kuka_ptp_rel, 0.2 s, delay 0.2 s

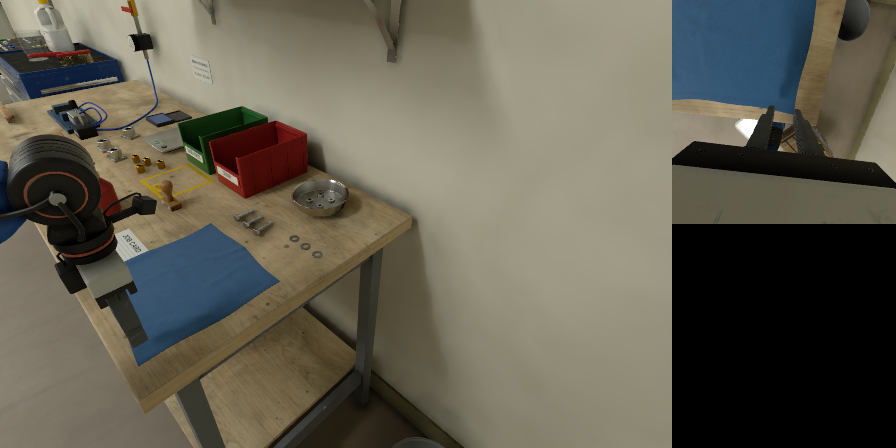R joints 56 -24 108 0 95 -9, 434 -314 58, 0 -1 -100, -73 -68 0, 35. Camera 54 -641 544, 81 0 -59, 0 -100 0

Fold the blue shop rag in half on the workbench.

PTP_REL {A1 0.00, A2 -0.22, A3 1.79, A4 0.00, A5 -1.57, A6 -0.01}
